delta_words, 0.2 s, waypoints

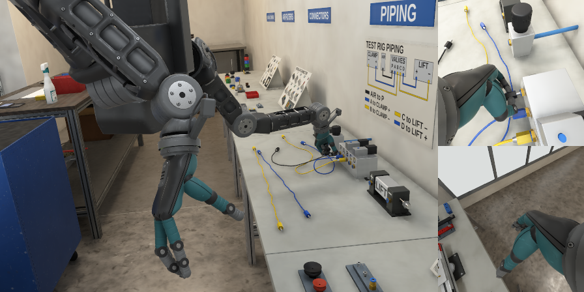R -40 315 514, 55 82 -13, -72 40 -57, 96, tips 15 -12 123, 21 106 124, 4 106 125, -13 107 122. L 447 613 1600, 39 84 -37, 18 -46 -87, 3, tips 18 -33 107, 18 -57 108, 7 -45 63, -11 -43 56. Base. Camera 1447, -3 31 95, 100 9 0

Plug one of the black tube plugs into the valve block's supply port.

R right 1 L right 9 up 2 away 2 tipaway 0 close 3t504481489i504517489m500500500r500500499 B500500500
